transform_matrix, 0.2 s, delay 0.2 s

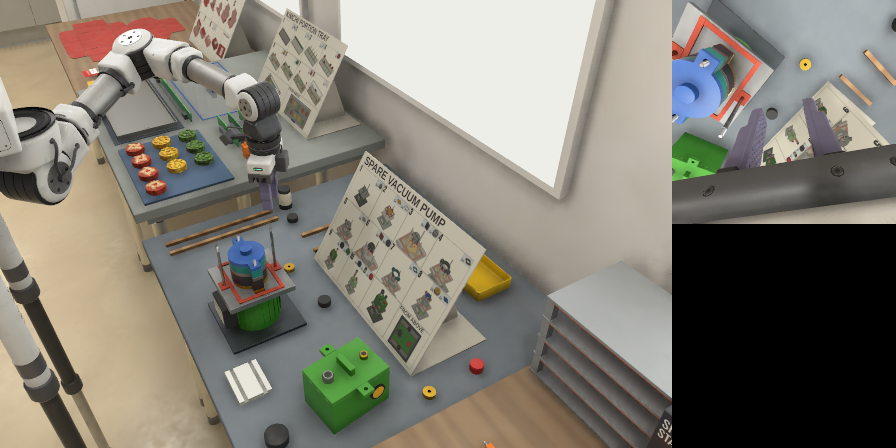R 655 -113 245, 0 0 -100, 61 79 0, 38. Base. Camera 300 -1105 953, 37 71 -60, 88 -48 -3
matrix: -0.793 0.610 -0.001 0.655 0.610 0.793 0.003 -0.113 0.003 0.001 -1.000 0.245; gripper: 0.038
base: 0.000 0.000 0.000

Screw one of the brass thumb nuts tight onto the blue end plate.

matrix: -0.942 0.337 -0.003 0.672 0.337 0.942 0.002 -0.099 0.004 0.001 -1.000 0.243
